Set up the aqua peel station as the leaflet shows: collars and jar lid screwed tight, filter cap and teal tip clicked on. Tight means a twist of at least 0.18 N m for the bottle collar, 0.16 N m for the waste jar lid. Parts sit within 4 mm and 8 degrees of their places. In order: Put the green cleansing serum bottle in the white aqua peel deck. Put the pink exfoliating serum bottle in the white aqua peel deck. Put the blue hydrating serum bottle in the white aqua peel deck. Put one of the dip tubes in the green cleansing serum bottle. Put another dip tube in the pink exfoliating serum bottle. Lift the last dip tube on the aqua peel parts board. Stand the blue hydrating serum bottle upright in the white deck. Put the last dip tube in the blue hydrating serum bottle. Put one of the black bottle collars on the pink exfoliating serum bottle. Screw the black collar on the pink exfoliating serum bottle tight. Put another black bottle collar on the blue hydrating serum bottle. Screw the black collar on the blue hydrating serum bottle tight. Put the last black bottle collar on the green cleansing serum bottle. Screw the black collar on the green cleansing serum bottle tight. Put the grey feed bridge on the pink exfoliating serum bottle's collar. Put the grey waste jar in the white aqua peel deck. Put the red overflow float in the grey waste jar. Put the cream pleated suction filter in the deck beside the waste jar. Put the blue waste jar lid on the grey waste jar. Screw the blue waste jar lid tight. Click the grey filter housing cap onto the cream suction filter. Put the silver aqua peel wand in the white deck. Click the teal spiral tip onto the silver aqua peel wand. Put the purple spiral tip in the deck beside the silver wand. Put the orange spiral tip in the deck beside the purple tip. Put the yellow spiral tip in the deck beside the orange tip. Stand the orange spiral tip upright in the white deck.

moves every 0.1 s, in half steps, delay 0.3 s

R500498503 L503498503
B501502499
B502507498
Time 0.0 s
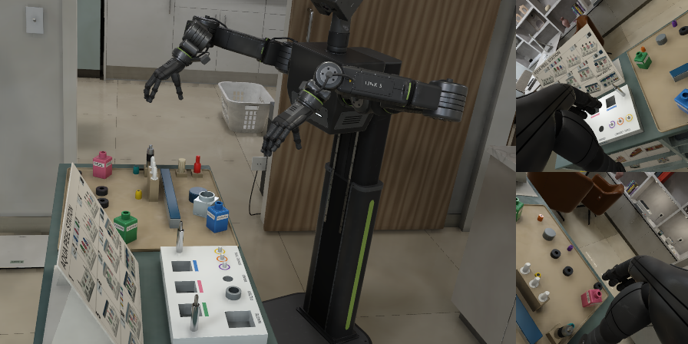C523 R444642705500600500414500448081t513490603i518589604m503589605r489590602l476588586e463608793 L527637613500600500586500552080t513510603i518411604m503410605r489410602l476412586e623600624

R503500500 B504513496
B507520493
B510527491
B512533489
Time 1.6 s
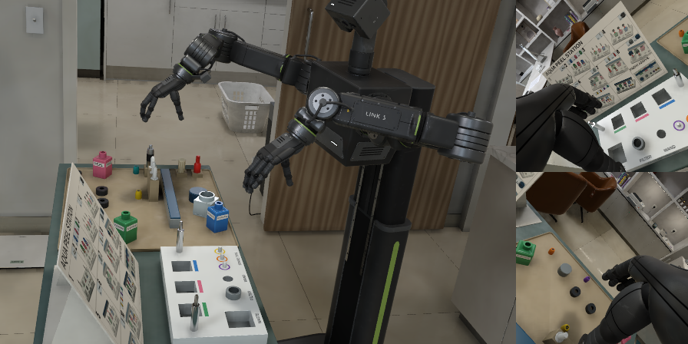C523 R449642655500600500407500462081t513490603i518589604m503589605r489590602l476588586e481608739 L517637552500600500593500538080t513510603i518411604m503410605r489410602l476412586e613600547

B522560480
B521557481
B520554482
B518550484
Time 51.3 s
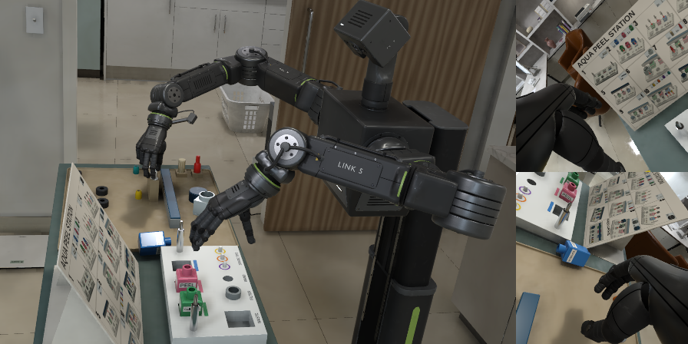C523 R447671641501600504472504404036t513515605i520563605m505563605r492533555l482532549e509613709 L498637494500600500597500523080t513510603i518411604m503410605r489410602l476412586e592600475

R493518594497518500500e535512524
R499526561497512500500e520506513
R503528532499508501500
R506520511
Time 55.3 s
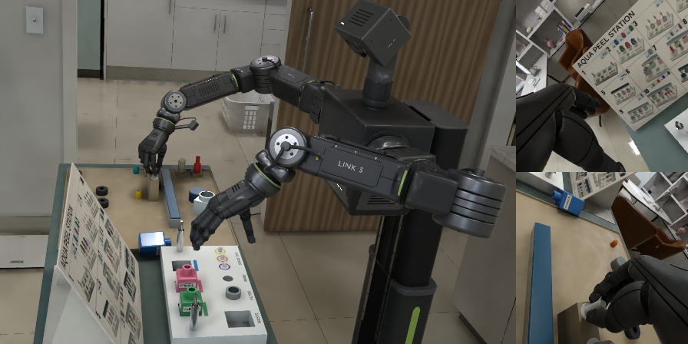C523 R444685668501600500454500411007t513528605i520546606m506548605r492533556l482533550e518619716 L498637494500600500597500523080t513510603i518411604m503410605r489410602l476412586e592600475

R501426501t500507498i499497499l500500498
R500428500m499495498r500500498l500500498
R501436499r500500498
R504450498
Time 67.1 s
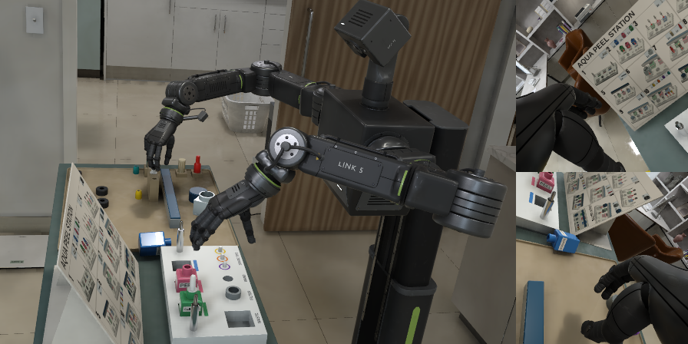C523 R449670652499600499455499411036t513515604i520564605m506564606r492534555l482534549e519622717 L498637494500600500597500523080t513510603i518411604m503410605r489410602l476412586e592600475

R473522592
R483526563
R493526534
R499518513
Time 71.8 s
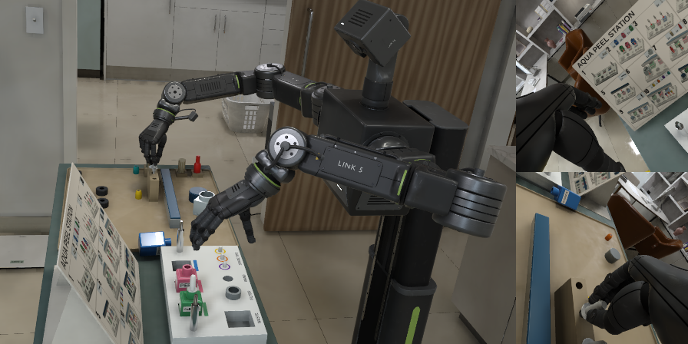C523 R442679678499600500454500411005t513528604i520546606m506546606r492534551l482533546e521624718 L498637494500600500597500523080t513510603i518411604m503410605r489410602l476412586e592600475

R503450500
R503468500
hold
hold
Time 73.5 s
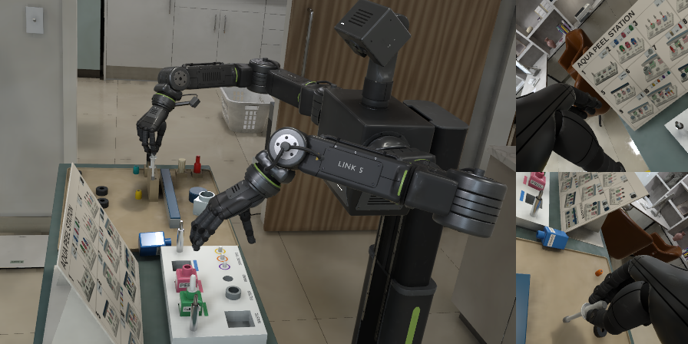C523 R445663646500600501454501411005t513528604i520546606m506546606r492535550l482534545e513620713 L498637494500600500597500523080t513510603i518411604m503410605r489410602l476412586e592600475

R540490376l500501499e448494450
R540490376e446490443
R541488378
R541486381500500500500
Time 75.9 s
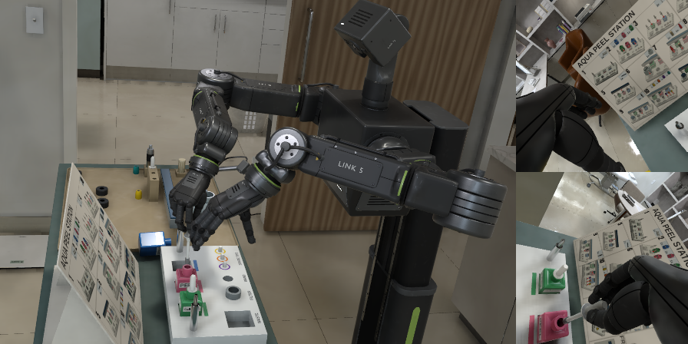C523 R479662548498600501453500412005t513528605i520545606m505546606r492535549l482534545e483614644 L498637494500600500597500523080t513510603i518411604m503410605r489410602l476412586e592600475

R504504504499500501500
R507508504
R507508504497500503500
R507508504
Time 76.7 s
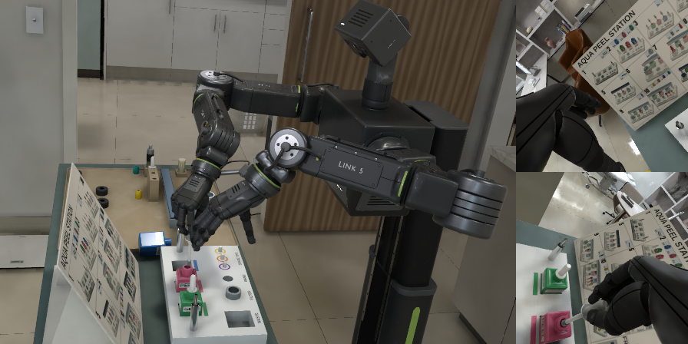C523 R480665548497600500453499412005t513528604i520545606m505546606r492535549l482534545e482616644 L498637494500600500597500523080t513510603i518411604m503410605r489410602l476412586e592600475

R503510503
R503508503
R503506503
R503504503
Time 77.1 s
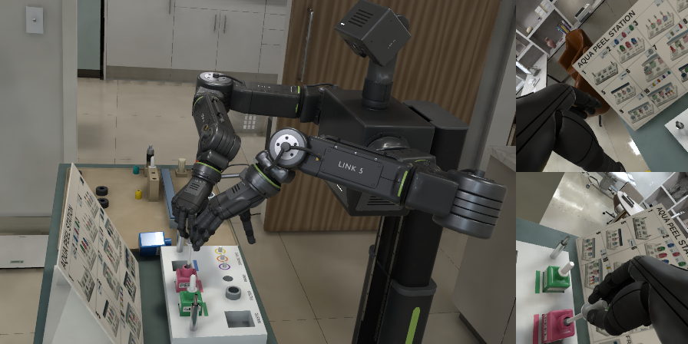C523 R481667548497600500453499412005t513528604i520545606m505546606r492535549l482534545e482617644 L498637494500600500597500523080t513510603i518411604m503410605r489410602l476412586e592600475

hold
hold
hold
hold
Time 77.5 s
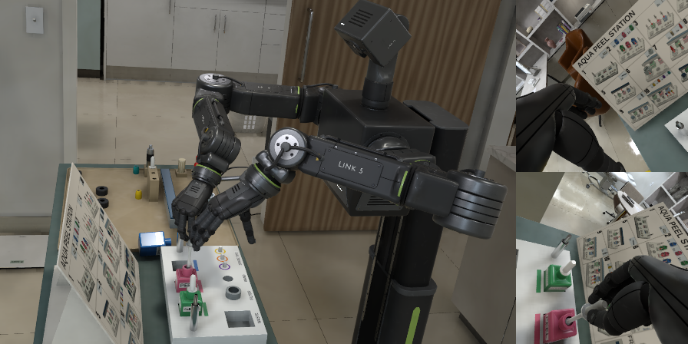C523 R481668548497600500453499412005t513528604i520545606m505546606r492535549l482534545e482618644 L498637494500600500597500523080t513510603i518411604m503410605r489410602l476412586e592600475

hold
R502498504
R500500506
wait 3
R501510501
R501522501
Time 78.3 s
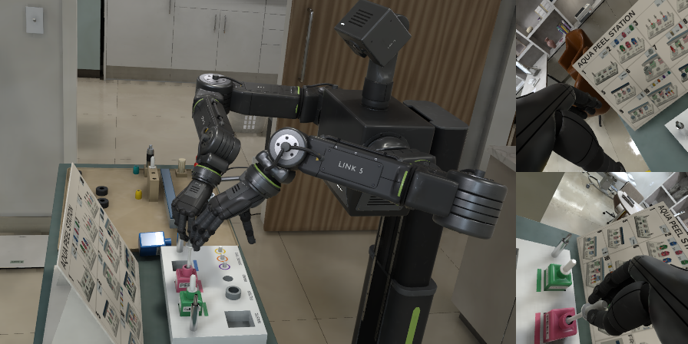C523 R481668549497600500453499412005t513528604i520545606m505546606r492535549l482534545e482618644 L498637494500600500597500523080t513510603i518411604m503410605r489410602l476412586e592600475

R500536503
R500546503e501522493
R500550503
R499548501499500499500
R499540501
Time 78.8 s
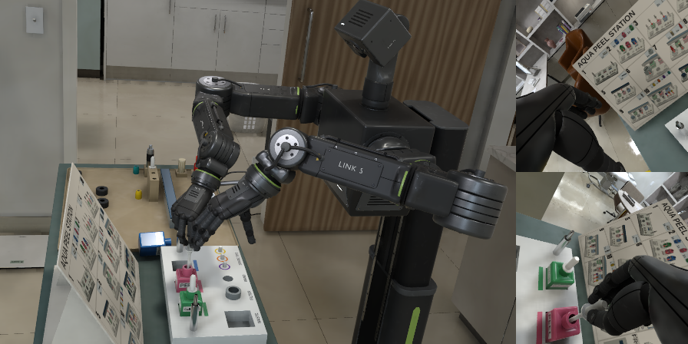C523 R480672549497600500453499412005t513528604i520545606m505546606r492535549l482534545e482621644 L498637494500600500597500523080t513510603i518411604m503410605r489410602l476412586e592600475

R500530503
hold
R502508504t500505499i499498499l500500501
hold
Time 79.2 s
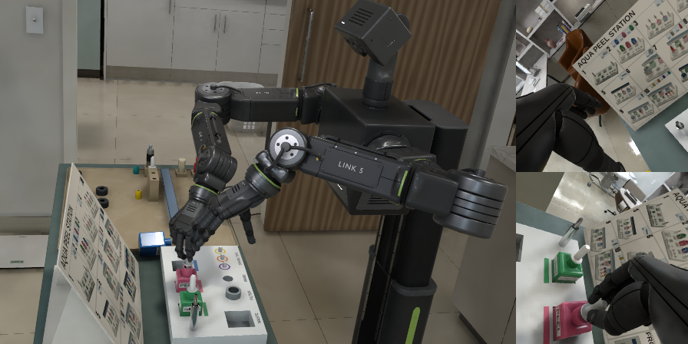C523 R480681548498600500453499412005t513528604i520545606m505546606r492535550l482534545e483625644 L498637494500600500597500523080t513510603i518411604m503410605r489410602l476412586e592600475

Rt500506499m500496498
Rt500507498m500495498l500500499
Rt500505499m500496499
R502500504t500502500i500499500m500499500l501500500
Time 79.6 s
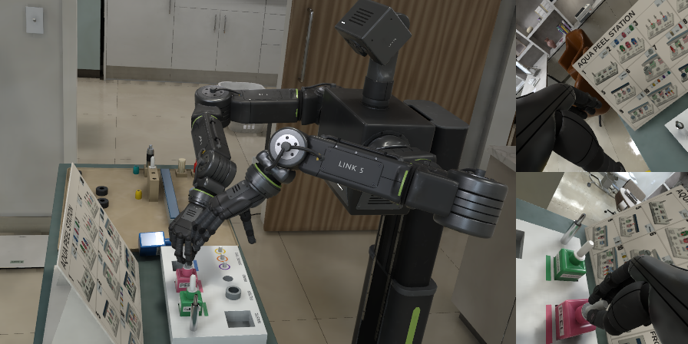C523 R480682548497600500453499412004t513529604i520545605m505546606r492535550l482534545e483626644 L498637494500600500597500523080t513510603i518411604m503410605r489410602l476412586e592599475

Rt500499500i500501500m500501500l500500501
Rt500499500i500501500m500501500
R503496503t500498500i500502500m500502500
R503480503t500497500i500503500m500503500
R503460506t500499500i500502500m500501500
R503446508t500494500i500509500m500509500r500500502l500500501
R501444517t500489500i500514500m500513500r500500503l501499502
R491452543t500489500i500513500m500513499l501499502e496466540 Le499498501
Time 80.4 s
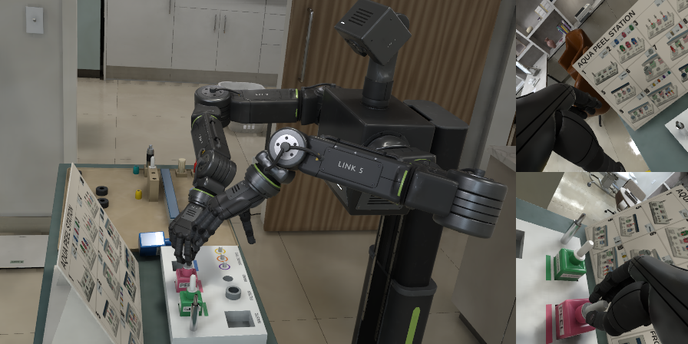C523 R480680549498600500453499412011t513525605i520548605m505549606r492535550l481534546e482624644 L498637494500600500597500523080t513510603i518411604m503410605r489410602l476412586e592600475

R481466572t500495500l501499502
R471478600501498499500r500500502
R467488616l500500502
R463494623
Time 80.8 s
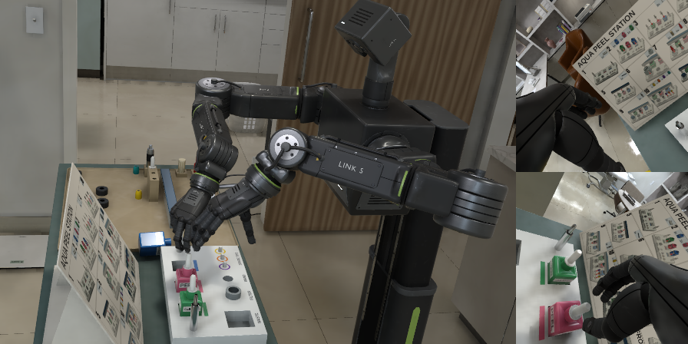C523 R479672553497600500453498412034t513515605i520562605m505562605r492535552l482533548e482619651 L498637494500600500597500523080t513510603i518411604m503410605r489410602l476412586e592600475

R463500623r500500501e527496619
R464500622e533492612
R466496623r500499501
R465494625
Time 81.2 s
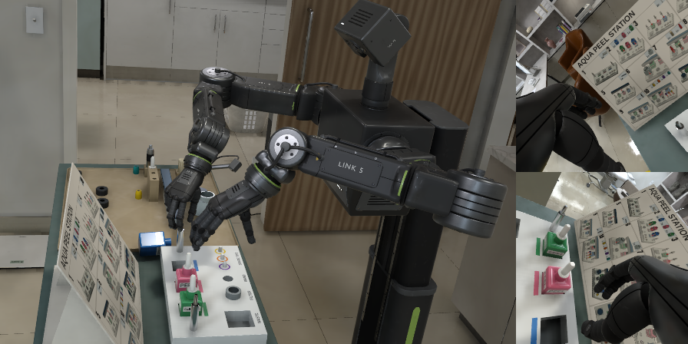C523 R473670572498600500453499412036t513515605i520563605m505564605r492535554l482533550e485618671 L498637494500600500597500523080t513510603i518411604m503410605r489410602l476412586e593600475

R462494628501500499500
R461496629
R461498629
R465500630e566502579
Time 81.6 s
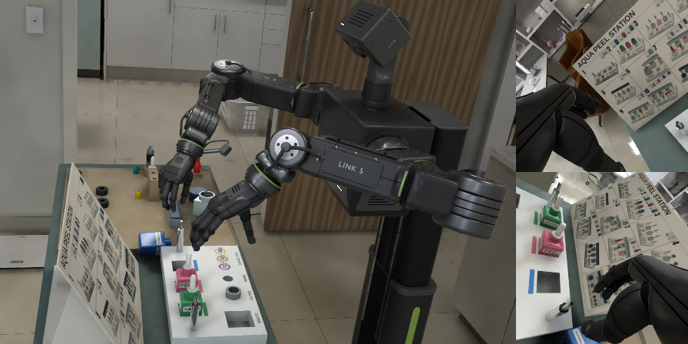C523 R467669594498600500454499411036t513515605i520563605m505564605r492534555l482533550e493618691 L498637494500600500597500523080t513510603i518411604m503410605r489410602l476412586e593600475

R466500632501500499500e567500572
R465500630
R463498629
R463498626
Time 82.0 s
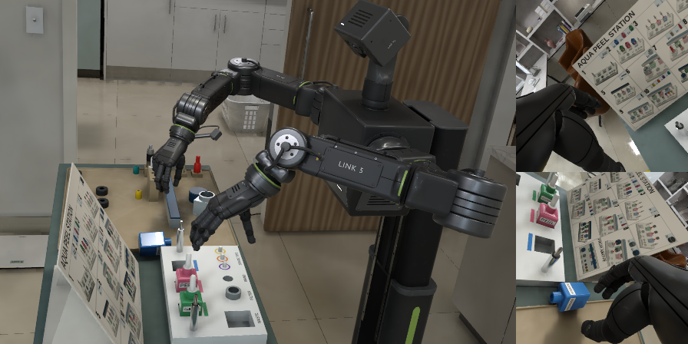C523 R460669616498600500454499411036t513515605i520563605m505564605r492534555l482533550e505618706 L498637494500600500597500523080t513510603i518411604m503410605r489410602l476412586e593600475

R465500625501498499500
R467502625
R470504627
R473506627
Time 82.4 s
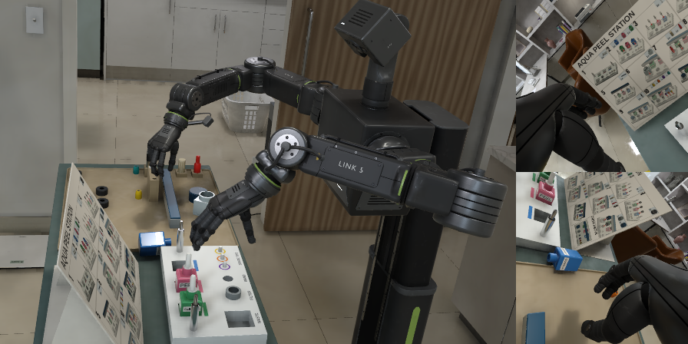C523 R453669639499600500454500411036t513515605i520563605m505564605r492534555l482533550e515620714 L498637494500600500597500523080t513510603i518411604m503410605r489410602l476412586e592600475

R473506627
R470510627
R468512627
R468518615
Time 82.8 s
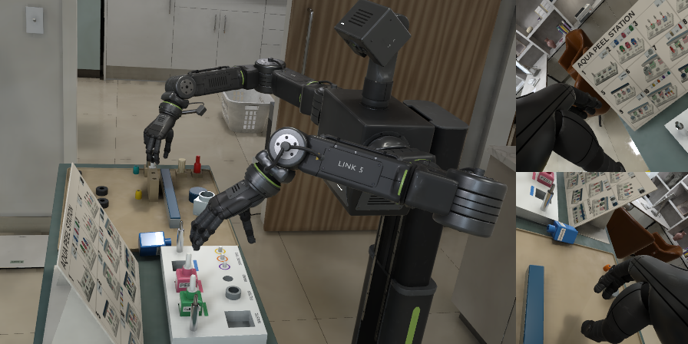C523 R448670661500600500454500411036t513515605i520563605m505564605r492534555l482533550e522621719 L498637494500600500597500523080t513510603i518411604m503410605r489410602l476412586e592600475

R476522595
R484528562e487500494 Le499496501
R492530533
hold
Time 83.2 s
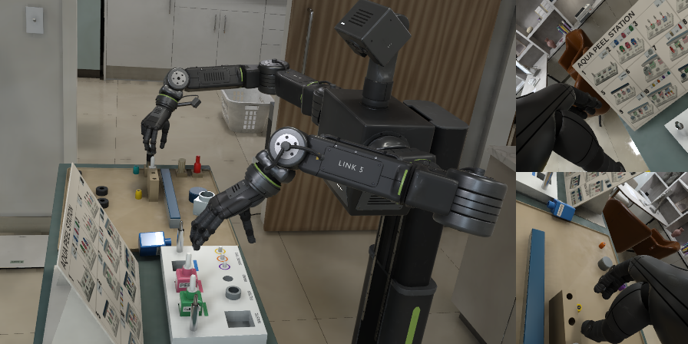C523 R442672682500600500455500411036t513515605i520563605m505564605r492534555l482533550e522622719 L498637494500600500597500523080t513510603i518411604m503410605r489410602l476412586e592600475

R500508503
hold
R501500499500500500500
hold
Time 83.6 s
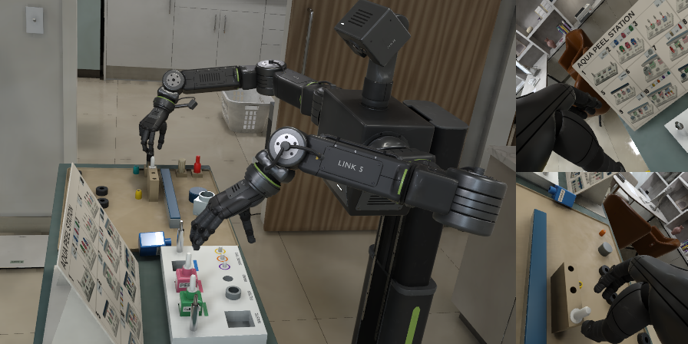C523 R440677689500600500455500411036t513515605i520563605m505564605r492534555l482533550e521622718 L498637494500600500597500523080t513510603i518411604m503410605r489410602l476412586e592599475

hold
R503498500
hold
R504498498
R504496496
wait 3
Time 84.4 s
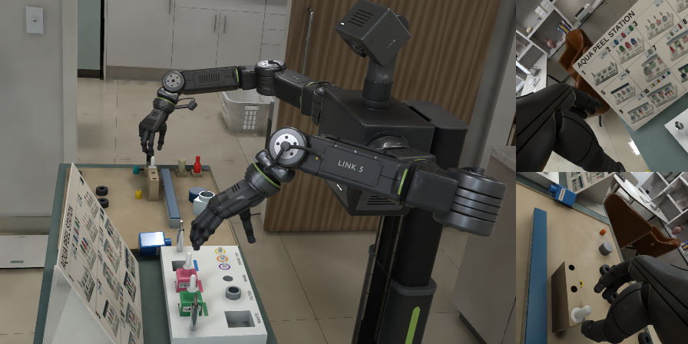C523 R440677688500600500454500411036t513515605i520563605m505564605r492534555l482533550e521622718 L498637494500600500597500523080t513510603i518411604m503410605r489410602l476412586e592599475

R497508500
R493518499
R493530499
R496538499
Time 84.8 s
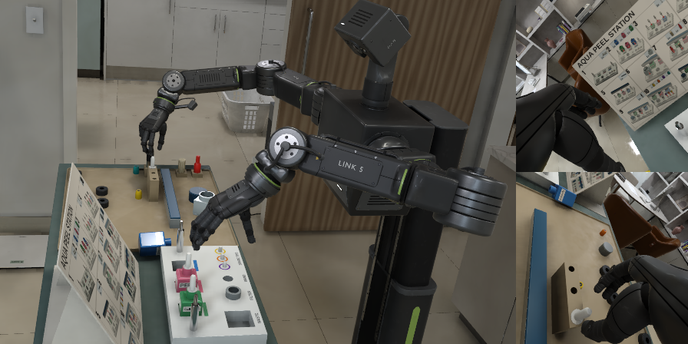C523 R440677688500600500454500411036t513515605i520563605m505564605r492534555l482533550e521622718 L498637494500600500597500523080t513510603i518411604m503410605r489410602l476412586e592599475

R499536501500500500500
R501530501
R501518501
hold
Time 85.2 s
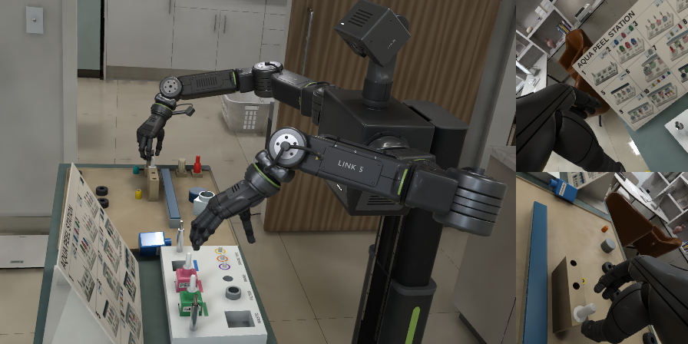C523 R439683688500600500455500411036t513515605i520563605m505564605r492534555l482533550e519623717 L498637494500600500597500523080t513510603i518411604m503410605r489410602l476412586e592599475

hold
Rt500503500i500497500m500498500
Rt500506500i500495500m500495500
Ri500495500
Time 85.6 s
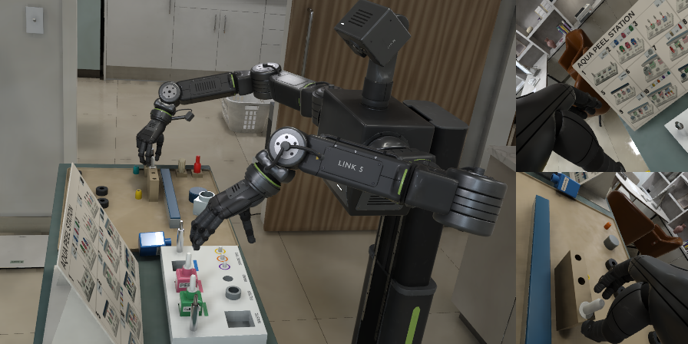C523 R439686688500600500455500411035t513515605i520563605m505564605r492534555l482533550e518624716 L498637494500600500597500523080t513510603i518411604m503410605r489410602l476412586e592599475

Rt500505500i500495500m500495500
Rt500505500i500495500m500495500
Rt500505500i500495500m500496500
Rt500504500i500494500m500495500
Rt500505500i500494500m500495500
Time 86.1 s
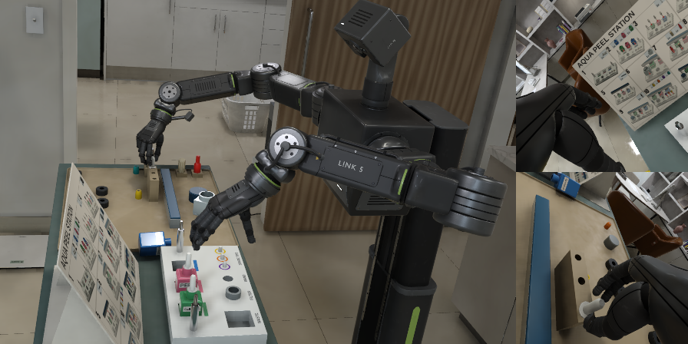C523 R439686688500600500455500411023t513522605i520557605m505558605r492534555l482533550e518624716 L498637494500600500597500523080t513510603i518411604m503410605r489410602l476412586e592599475

Rt500505500i500494500m500495500
Rt500505500i500494500m500495500
Rt500500499i499499499m500495500
Rt500500499m500495500
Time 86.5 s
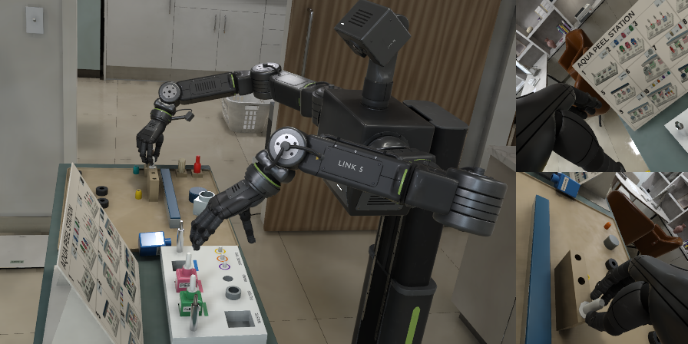C523 R439686688500600500455500411010t513528605i520550606m505552605r492534555l482533550e518624716 L498637494500600500597500523080t513510603i518411604m503410605r489410602l476412586e592599475

R503496500i499500499m500495500
R503486500m500497500
R503472500t500506499i500497500m500499499
R503454500i500497499r500500498l500500498
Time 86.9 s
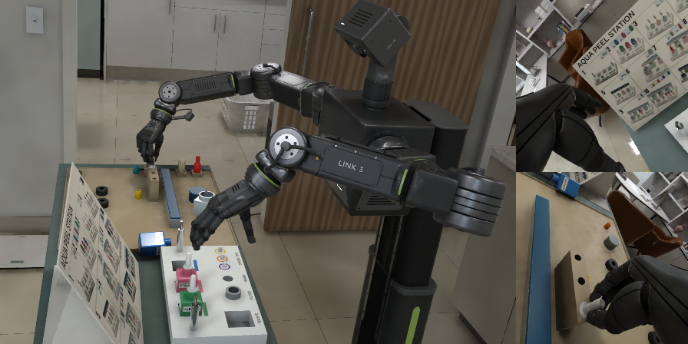C523 R439686688500600500455500411007t513528604i520549605m505546605r492534555l482533550e518624716 L498637494500600500597500523080t513510603i518411604m503410605r489410602l476412586e592599475

R503438500t500506499i499496499m500499499
R503428500t501505499m500498499r500500497l501500498
R503426500l501500498
R501434501r500500498
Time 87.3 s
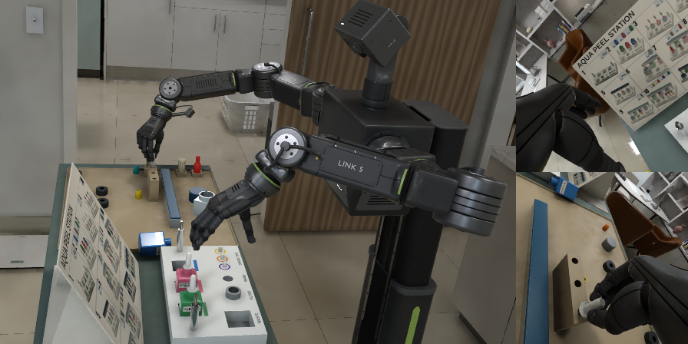C523 R439680688500600500455500411005t512529604i520549605m505545605r492534554l482533549e520623717 L498637494500600500597500523080t513510603i518411604m503410605r489410602l476412586e592599475

R500448500l500501499
R500468500
Ri500495499r499501499l500501499
hold
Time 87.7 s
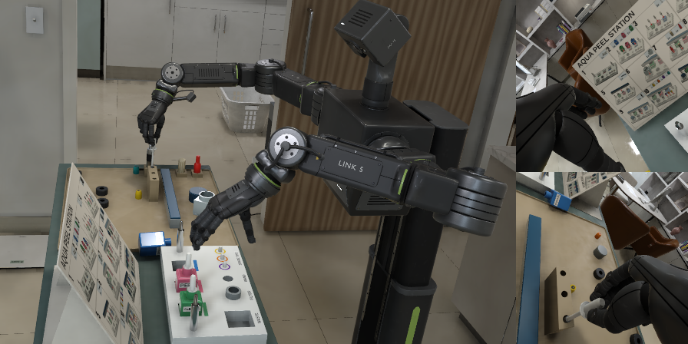C523 R439668688500600500455500411005t512529605i520549606m506544605r492534552l483533547e520620718 L498637494500600500597500523080t513510603i518411604m503410605r489410602l476412586e592599475

hold
hold
R503494481
R505490459500498500500
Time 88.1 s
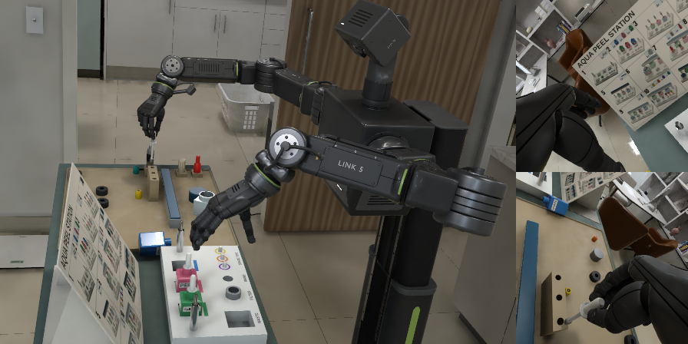C523 R438666688500600500455500411004t512529605i521548606m506544605r491535551l482534546e520620718 L498637494500600500597500523080t513510603i518411604m503410605r489410602l476412586e592599475

R509486427
R513484403499496499500e485490492 Le500498500
R517482386499496499500t502506498i498496498m499500500
R521480379499496499500i498495498
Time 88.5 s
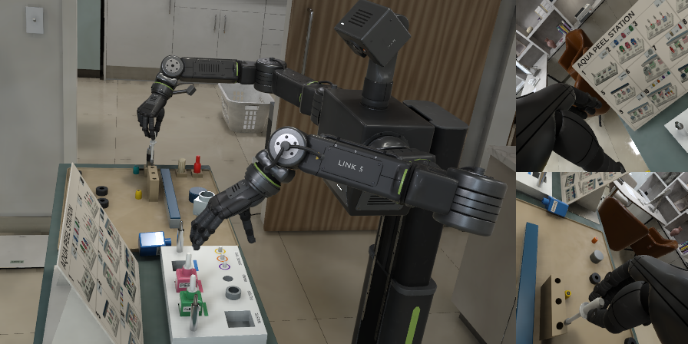C523 R439665684500600500455500411004t512529605i521548606m506544605r491535550l482534546e520620717 L498637495500600500597500523080t513510603i518411604m503410605r489410602l476412586e592599475

R524484376499494499500t502507498m500499500r500501499l500500499
R524484376t502507498i499494498
R527484376499494499500r500501498
R531482374e459488468
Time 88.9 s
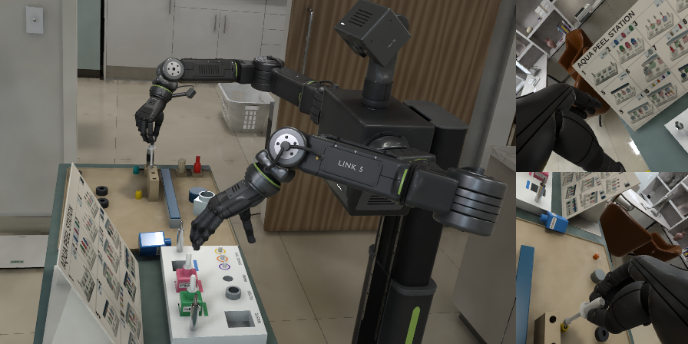C523 R441662664501600500457501410004t513530604i520548606m505544605r491535550l482534546e516618715 L498637494500600500597500523080t513510603i518411604m503410605r489410602l476412586e592599475

R534480377497496500500l500501499e460484466
R537480379497496500500e457480461
R540482379497494500500
R544480378499494499500
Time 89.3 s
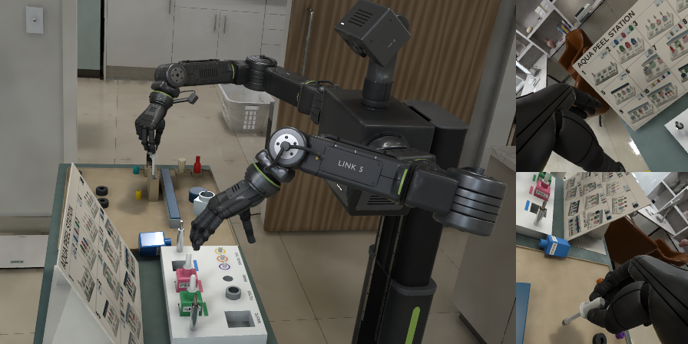C523 R446659642502600500460501409004t513530604i520548606m505544605r491536549l482534545e509616710 L498637494500600500597500523080t513510603i518411604m503410605r489410602l476412586e592599475

R545482376
R545484376499496499500t502506499e450480439
R547488378496496499500t502505499i499495498m500500499r500500501l501499501e452476431
R548490379496494499500i499494498
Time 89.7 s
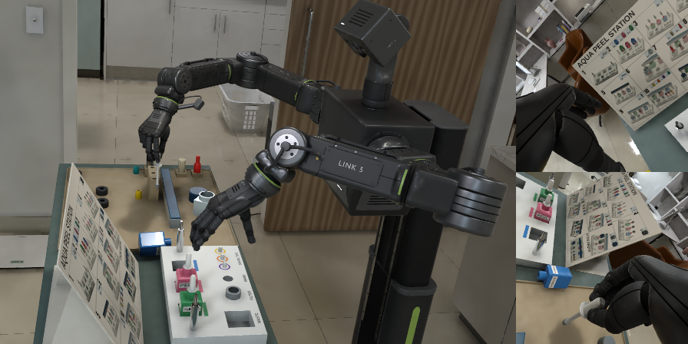C523 R452656620502600500463501407004t513530604i520548606m505544605r491536548l482535544e501613702 L498637494500600500597500523080t513510603i518411604m503410605r489410602l476412586e592599475

R550492380t501507498
R551494382499496499500m500499500
R556500383499496499500t502508497i498493497r500500499l500501499
R559508388499494499500m500498500e465490405
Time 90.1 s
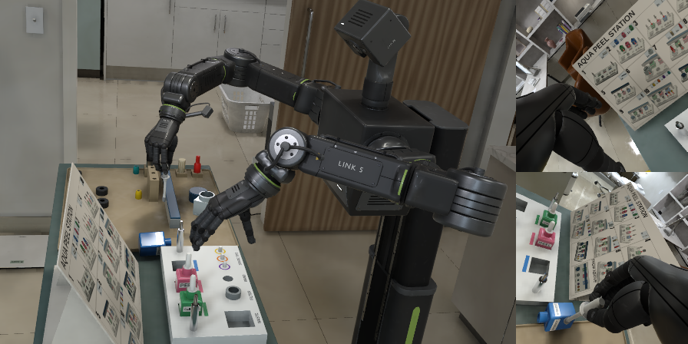C523 R460654599503600499465500406004t513529605i521548606m505544604r491536549l482534545e493610689 L498637494500600500597500523080t513510603i518411604m503410605r489410602l476412586e593599475

R556524403e472496415
R549536423497496500500e480502430
R532542453e487512452
R516538479e492518476
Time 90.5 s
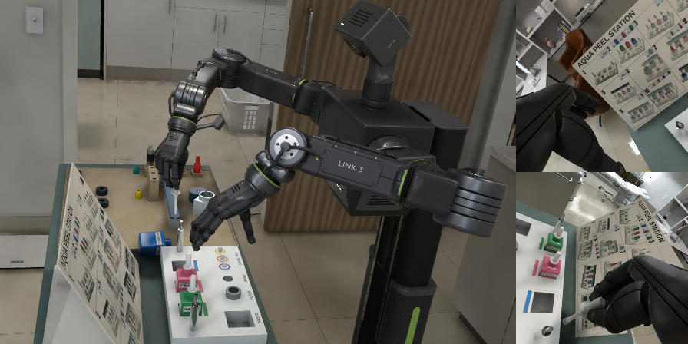C523 R470655578504600499468500405004t513530604i520548605m505544605r492536549l482535544e486607673 L498637494500600500597500523080t513510603i518411604m503410605r489410602l476412586e593599475

R506526497
Rt502506499i499495499m499500500
Rr500500501l500499501
hold
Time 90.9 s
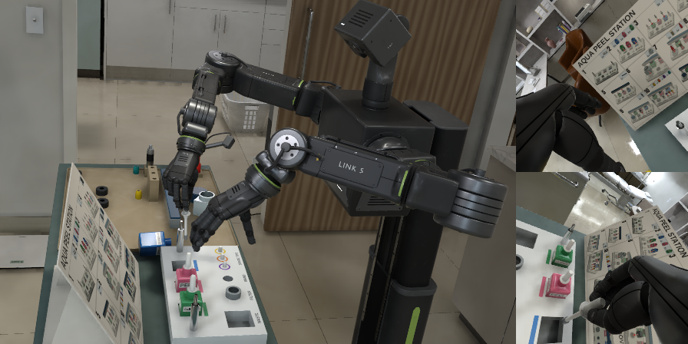C523 R475662569504600498469500405003t513530604i520548605m505544605r492536548l482535544e484609667 L498637494500600500597500523080t513510603i518411604m503410605r489410602l476412586e593599475

Rm501499500
hold
hold
R500500506
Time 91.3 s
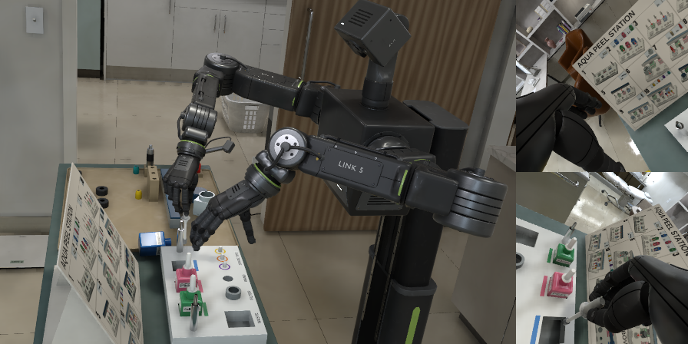C523 R475663569504600498469499405004t513530605i521548606m504544605r492536549l482534545e484610667 L498637494500600500597500523080t513510603i518411604m503410605r489410602l476412586e593599475

R500500506
hold
hold
R502500504500500503500
